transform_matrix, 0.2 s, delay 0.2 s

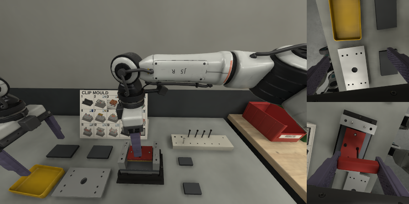R 401 53 216, 1 0 -100, -99 -13 -1, 75. L 392 395 178, 0 0 -100, 100 -4 0, 128. Base. Camera 160 -1 527, 86 -1 -51, -1 -100 0
right matrix: 0.127 -0.992 0.007 0.401 -0.992 -0.127 0.002 0.053 -0.001 -0.007 -1.000 0.216; gripper: 0.075
left matrix: 0.036 0.999 0.000 0.392 0.999 -0.036 0.000 0.395 0.000 0.000 -1.000 0.178; gripper: 0.128
base: 0.000 0.000 0.000

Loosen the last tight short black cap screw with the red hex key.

right matrix: 0.837 -0.547 0.000 0.401 -0.547 -0.837 -0.003 0.051 0.002 0.003 -1.000 0.215; gripper: 0.065
left matrix: 0.036 0.999 -0.001 0.392 0.999 -0.036 0.000 0.395 0.000 -0.001 -1.000 0.178
